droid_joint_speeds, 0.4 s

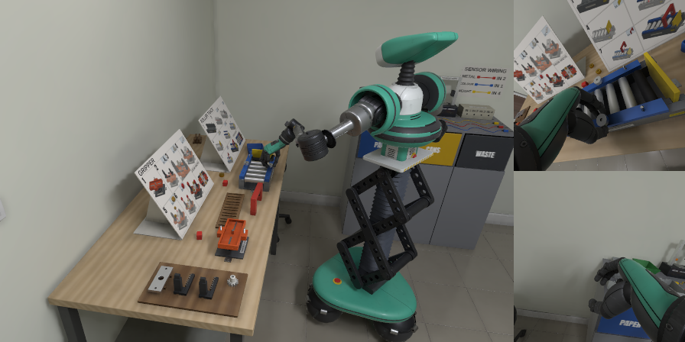R joints -11 39 9 134 -9 -76 85, 461 -399 1046, 61 -6 -79, 41 -82 38, 36, tips 15 21 124, 24 73 125, 6 73 125, -10 40 66, -21 39 60. L joints 13 74 -31 124 29 -87 99, 403 379 921, 1 -1 -100, -59 -80 0, 21, tips 13 -27 125, 24 -63 126, 6 -63 126, -10 -40 66, -21 -40 59. Torso joints 333. Base. Camera -689 1448 1686, 66 -59 -47, -66 -75 3

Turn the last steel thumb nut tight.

[0.00, 0.00, 0.00, 0.01, 0.00, 0.00, 0.00, 0.62, 0.000, 0.000, 0.000, 0.000, 0.000, 0.000, 0.000, 0.000, 0.000, 0.000, 0.000, 0.000, 0.000, 0.000, 0.000, -0.24, 0.43, 0.07, 0.13, 0.12, 0.71, -0.38, 0.97, 0.003, -0.034, -0.011, -0.002, 0.007, -0.007, 0.000, 0.014, -0.009, 0.000, 0.001, -0.006, -0.001, 0.000, -0.008, 0.000, 0.000, 0.000, 0.000]
